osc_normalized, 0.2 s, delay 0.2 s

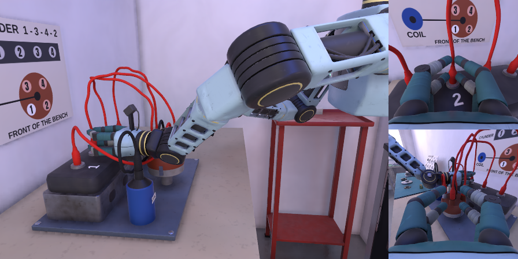R 496 44 184, 48 88 -1, 88 -48 4, 24, tips 18 -20 131, 19 20 131, -19 20 131, -19 -20 131. L 711 227 162, 100 -9 -1, -9 -100 -1, 3, tips 19 9 132, 19 -10 132, -19 -13 131, -19 11 130. Base. Camera 291 786 366, 26 -92 -28, -96 -26 -2

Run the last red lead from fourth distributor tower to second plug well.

[0.000, 0.000, 0.000, 0.000, 0.000, 0.000, 0.58, 0.000, 0.000, 0.000, 0.000, 0.000, 0.000, 0.000, 0.000, 0.000, 0.000, 0.000, 0.000, -0.001, 0.002, 0.018, 0.000, 0.000, 0.000, 1.00, 0.000, 0.000, 0.000, 0.000, 0.000, 0.000, 0.000, 0.000, 0.000, 0.000, 0.000, 0.000, 0.000, 0.000, 0.000]
